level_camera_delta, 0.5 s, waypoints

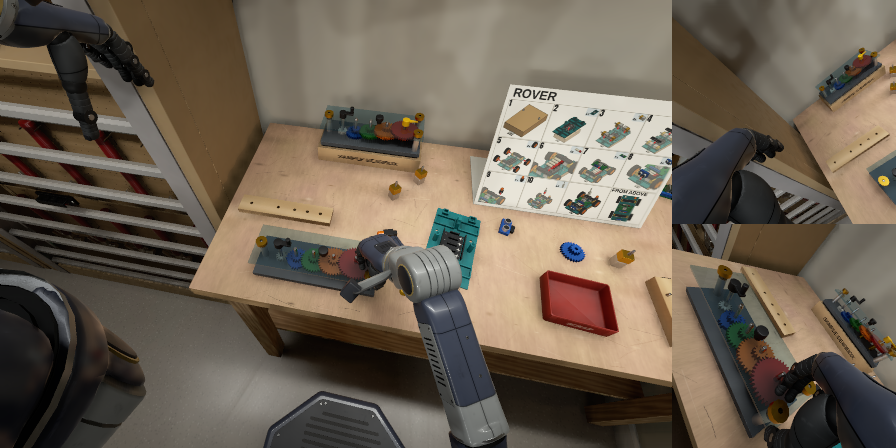R 73 601 292, 1 100 0, -35 1 94, 34, tips 15 22 125, 23 71 126, 6 71 126, -10 40 66, -21 39 60. L -287 252 371, 0 100 0, -21 0 -98, 96, tips 15 12 123, 21 -106 124, 4 -106 125, -13 -107 122, -28 -104 102. Base. Head 12 55. Camera 685, 0 82 57, 100 0 0

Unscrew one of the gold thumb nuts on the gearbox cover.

R499500500501616500499t500500500m501500500r500500500l500500500 L500500500500500500500 B501500500 E500500
